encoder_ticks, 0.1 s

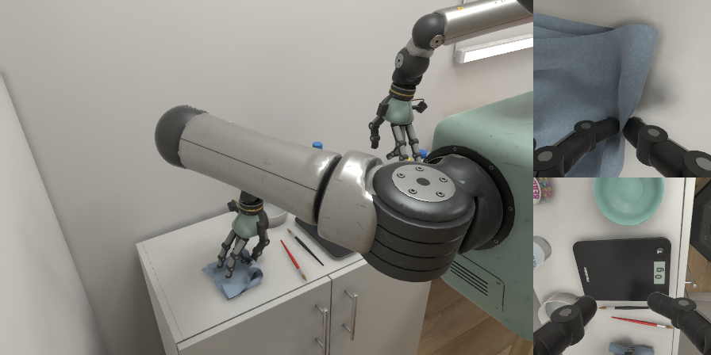R joints 130 39 -122 115 -62 20 -13, 519 -161 1055, 14 14 -98, -99 2 -14, 40, tips 0 -29 145, 23 103 129, 0 28 146, -23 102 129. L joints 99 31 -123 92 -65 4 -115, 555 233 835, 0 9 -100, 9 -99 -9, 0, tips 0 9 144, 23 -77 145, 0 -9 146, -23 -78 145. Torso joints 727. Camera -175 542 1510, 78 -39 -49, -48 -88 -5
3531,2487,661,3359,1346,2274,1896,40,0,-29,145,23,103,129,0,28,146,-23,102,129,3179,2400,643,3090,1303,2099,740,0,0,9,144,23,-77,145,0,-9,146,-23,-78,145,727

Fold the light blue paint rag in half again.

3531,2487,661,3359,1346,2273,1896,39,0,-29,145,23,103,129,0,28,146,-23,103,129,3171,2400,644,3091,1314,2089,739,0,0,2,141,23,-78,145,0,3,141,-23,-78,144,727
